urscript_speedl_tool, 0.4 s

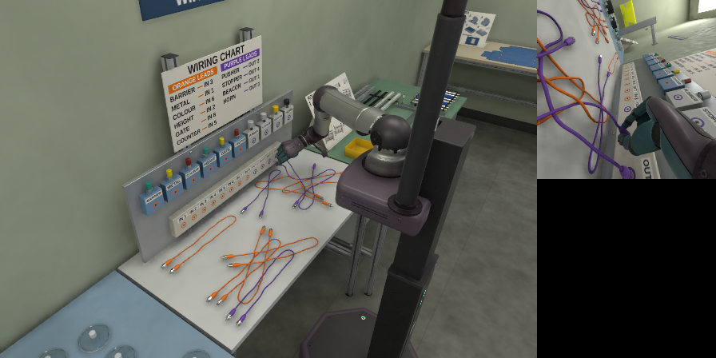R 45 971 1500, -63 77 14, -56 -31 -77, 1, tips 15 36 124, 17 59 126, 7 45 63, -10 43 55, -22 42 51. Base. Camera 1055, 0 58 82, 100 0 0

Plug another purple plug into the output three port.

speedl(in_tool([-0.008, 0.001, 0.010, 0.00, 0.00, 0.00]), a=5)
rq_move(255)
set_thumb([0.000, 0.000, 0.000])
set_index([0.000, 0.000, 0.000])
set_middle([0.000, 0.000, 0.000])
set_ring([0.000, 0.000, 0.000])
set_little([0.000, 0.000, 0.000])
set_base([0.000, 0.000, 0.000])
